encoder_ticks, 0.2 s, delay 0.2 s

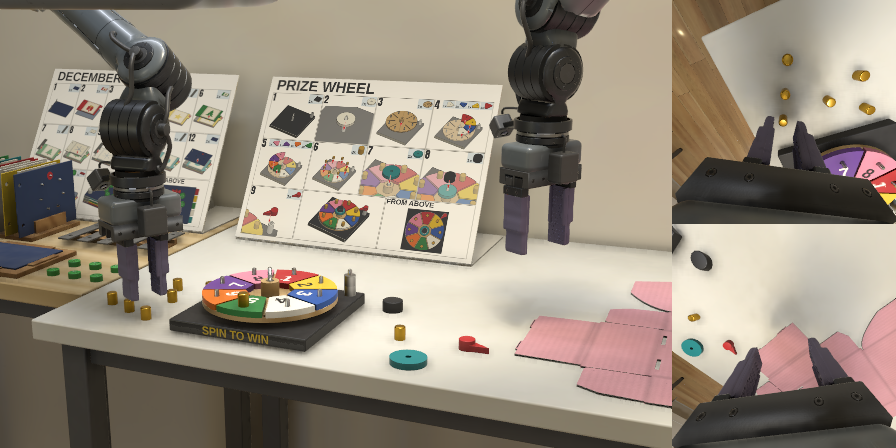R joints 95 56 -129 113 -56 -11 -96, 381 -321 113, 0 0 -100, 86 -52 0, 66. L joints 72 29 -128 126 -58 -39 60, 206 150 44, 0 0 -100, 86 -50 0, 29. Torso joints 597. Base. Camera -765 -542 421, 89 39 -24, 40 -92 -1
3130,2690,577,3337,1407,1927,954,66,2872,2382,595,3483,1387,1608,2735,29,597,0,0,2048

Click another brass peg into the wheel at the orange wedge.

3129,2690,576,3337,1407,1926,954,66,2830,2398,611,3452,1399,1590,2688,29,597,0,0,2048
